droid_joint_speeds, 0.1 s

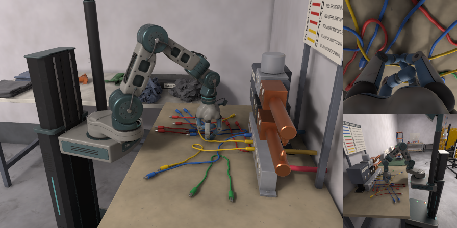R joints 23 -65 18 116 0 46 120, 473 165 19, 1 0 -100, 21 -98 0, 5, tips 0 -12 157, 13 0 158, 0 12 158, 23 0 98. Torso joints 555. Base. Camera 758 -962 601, -35 86 -38, 93 36 -2

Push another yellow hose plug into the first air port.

[0.02, -0.07, -0.10, 0.14, 0.00, -0.04, 0.05, 0.97, 0.000, 0.000, 0.000, 0.000, 0.000, 0.000, 0.000, 0.000, 0.000, 0.000, 0.000, 0.000, 0.000, 0.000, 0.000, 0.00]
